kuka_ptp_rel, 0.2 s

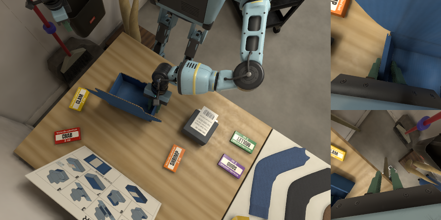R joints 72 69 -56 118 81 -97 81, 397 -359 983, 0 0 -100, -59 -81 0, 26. L joints 87 29 -102 101 42 -71 91, 503 120 831, 44 4 -90, 9 -100 0, 30. Torso joints 481. Base. Camera 742 265 1766, -27 -10 -96, -48 88 4

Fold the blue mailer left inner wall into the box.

L: PTP_REL {A1 -0.70, A2 -0.02, A3 -0.64, A4 1.02, A5 -4.47, A6 -0.66, A7 2.40}
L: GRIP(29.6)
